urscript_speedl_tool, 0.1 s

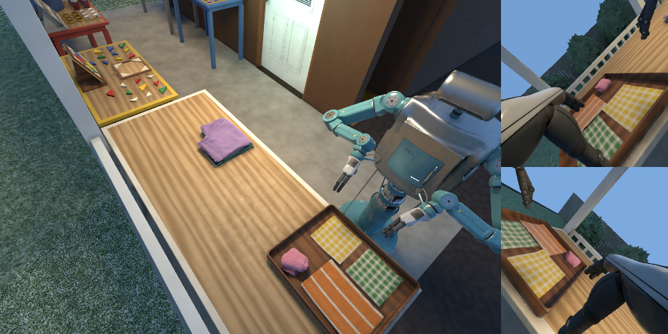R 475 992 724, -19 95 -23, -63 -30 -72, 96, tips 15 -12 123, 21 106 124, 4 106 125. L 644 993 495, -26 96 -12, 86 29 42, 96, tips 15 12 123, 21 -105 124, 4 -107 125. Base. Camera 1970, 3 77 64, 100 -4 0

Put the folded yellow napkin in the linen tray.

speedl(in_tool([0.000, 0.000, 0.000, 0.00, 0.00, 0.00]), a=5) # right
rq_move(0) # right
set_thumb([0.000, 0.000, 0.000]) # right
set_index([0.000, 0.000, 0.000]) # right
set_middle([0.000, 0.000, 0.000]) # right
speedl(in_tool([0.000, 0.000, 0.000, 0.00, 0.00, 0.00]), a=5) # left
rq_move(0) # left
set_thumb([0.000, 0.000, 0.000]) # left
set_index([0.000, 0.000, 0.000]) # left
set_middle([0.000, 0.000, 0.000]) # left
set_base([-0.261, 0.000, 0.00])
